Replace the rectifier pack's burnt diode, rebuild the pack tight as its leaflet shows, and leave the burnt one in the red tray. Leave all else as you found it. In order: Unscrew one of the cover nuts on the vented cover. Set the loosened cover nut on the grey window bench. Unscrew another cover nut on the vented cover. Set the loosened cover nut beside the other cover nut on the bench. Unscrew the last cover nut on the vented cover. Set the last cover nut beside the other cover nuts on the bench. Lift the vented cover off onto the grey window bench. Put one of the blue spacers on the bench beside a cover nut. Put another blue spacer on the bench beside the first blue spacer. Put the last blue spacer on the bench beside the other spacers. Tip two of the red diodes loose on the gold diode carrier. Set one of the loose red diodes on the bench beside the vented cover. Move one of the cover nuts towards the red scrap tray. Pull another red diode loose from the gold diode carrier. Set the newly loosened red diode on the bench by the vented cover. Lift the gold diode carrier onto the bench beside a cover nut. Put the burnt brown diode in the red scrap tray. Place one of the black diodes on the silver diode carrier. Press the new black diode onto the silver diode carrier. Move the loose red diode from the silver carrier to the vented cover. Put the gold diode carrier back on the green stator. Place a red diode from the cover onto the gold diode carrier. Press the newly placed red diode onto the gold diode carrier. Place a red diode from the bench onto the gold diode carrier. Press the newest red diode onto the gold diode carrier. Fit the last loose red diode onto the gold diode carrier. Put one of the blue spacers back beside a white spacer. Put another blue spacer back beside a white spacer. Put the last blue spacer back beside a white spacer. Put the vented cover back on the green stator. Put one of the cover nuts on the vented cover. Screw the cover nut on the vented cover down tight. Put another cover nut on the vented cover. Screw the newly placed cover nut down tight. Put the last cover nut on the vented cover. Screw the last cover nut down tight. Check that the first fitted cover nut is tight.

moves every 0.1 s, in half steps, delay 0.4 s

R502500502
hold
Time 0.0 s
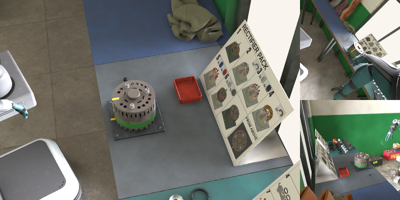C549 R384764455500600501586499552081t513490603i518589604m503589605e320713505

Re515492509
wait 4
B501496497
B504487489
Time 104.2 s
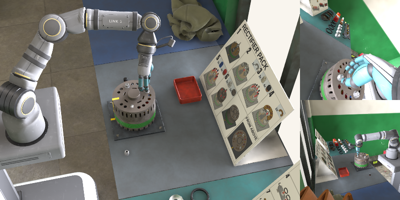C549 R487781504501600499470499405023t513521605i520557605m505557606e415732523

R502498498
hold
R502502498
R500508498
R500512498
R500516498
R502518498
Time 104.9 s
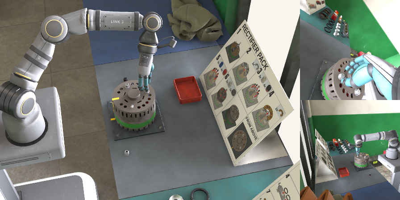C549 R487781505501600499467499406023t513521605i520557605m505557606e416733523

R502518498
R502516498
R500512498
R500506498
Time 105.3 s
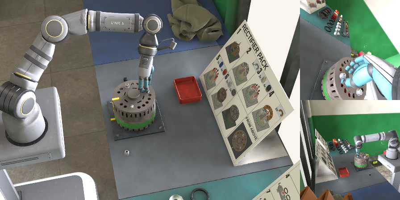C549 R487784504501600499467499406023t513521605i520557605m505557606e416734523

R500502498
hold
hold
hold
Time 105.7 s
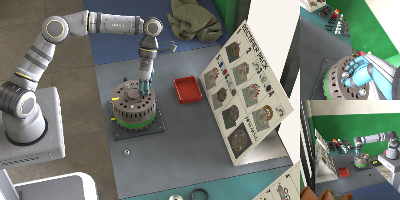C549 R488786504501600499467499406023t513521605i520557605m505557606e416734524

hold
R500498496
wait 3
R500502500
R502502502t500505500i500497500m500496500
Rt500507500i500494500m500494500
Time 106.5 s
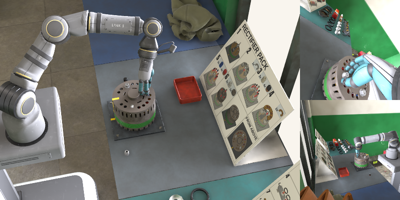C549 R487786504501600499467499406023t513521605i520557605m505557606e416734524

Rt500507500
Rt500506500i499494500m500495500
Rt500507498i499497499m500497499
Rt500503499i500497500m500499500
Rm500498499
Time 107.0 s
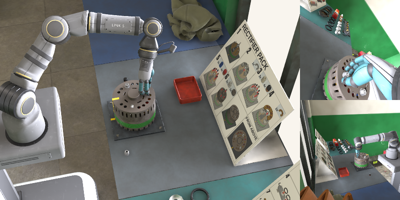C549 R488786504501600499467499405017t513525605i521554606m505554606e416735524

R500500498i500498500m500497499
hold
Rt500503499i499498499m500497499
Rt500504499m500496499
hold
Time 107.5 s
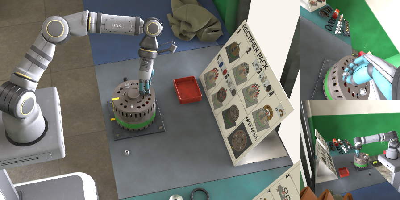C549 R488786504501600499467499406009t513528605i520549606m505550606e416735524

hold
R500500500500488500500t500505499
R500500500500474500500m500496498
R500500498500454500500t500506498i500498499e462468500
R500500498500442500500m500495498
R500500498500434500500t499506498
R500500498500432500500i500497499
R502500498500430500500t499507498
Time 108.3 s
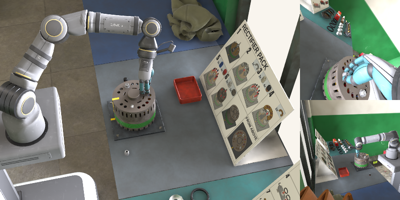C549 R488786504501600499474499404008t513528605i520549605m505550606e414734524

R502500498500430500500
R502500500500432500500i499496500e458452460
R502500498500432500500
R502500498500432500500t498507498m500496498
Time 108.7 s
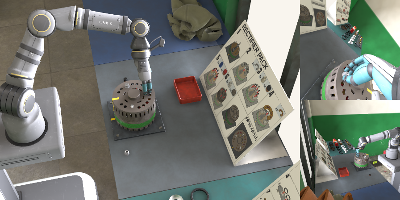C549 R488786504501600500513499401007t513529605i520549605m506548605e405726523

R502500498500432500500i499497499
R502500498500432500500t498508498
R502500498500432500500i499497499
R502500498500432500500t499509498
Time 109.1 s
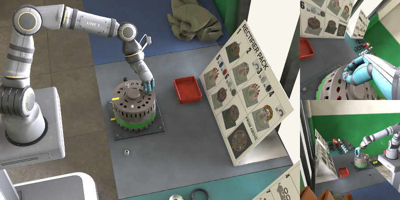C549 R488786504501600500554499416007t513529605i521548606m505548606e397717517

R502500498500432500500
R502500498500432502500
R502500498500432502500
R502500498502432502500t499509497i499497498
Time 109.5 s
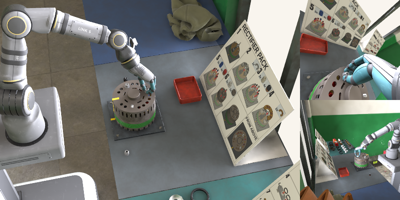C549 R489786504501600500585499448007t513529605i520548606m506548605e392710506

R502500498502432500500t499510497m499496498
R502500498500434500500
R502500498500432500500e516502502
R504500498500432500500
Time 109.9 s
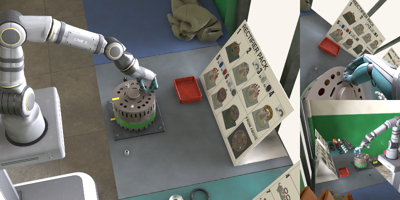C549 R489786505500600501600500495007t513529605i520548606m506549605e393706489

R504500500502430500500t499509497e531510531
R504500500502432500500i498496499e538516540
R504500500502430500500e547524551
R504498500502430500500e554530555
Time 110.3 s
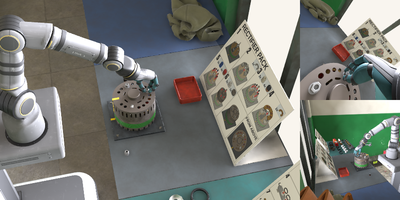C549 R489786505500600500595500532006t513530605i520549605m505549605e394706487

R504498500502430500500e560538556
R504500500502432500500m501495498e563542548
R504500500500432502500i499495498e564546540
R504500500500432502500t498509496e566550532
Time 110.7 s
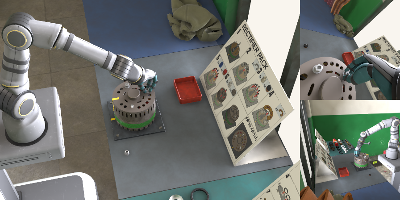C549 R489786505500600500572500569006t513530605i519549605m505549605e400708493

R502500502500430502500i500494498e563550524
R502500500500430502500t497509496e560552518
R502500500500430502500
R502500500500432502500e551548503
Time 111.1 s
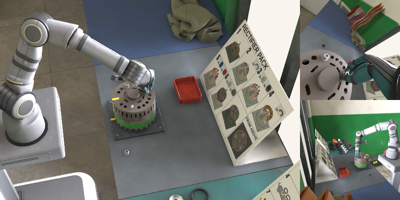C549 R489786505500600500536500593006t514530605i519550606m505549605e411715502

R500500500500432502500i499494498m500495497
R500500500500432502500t497510497
R500500500500432502500
R500500500500442502500m499494497
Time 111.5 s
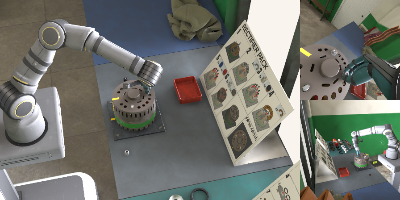C549 R489786506499600500492500600006t513530604i520549605m506549605e421724505

R500500500500456502500
R500500500500474502500t499510497m499493497
Ri498495499
Rt500509498
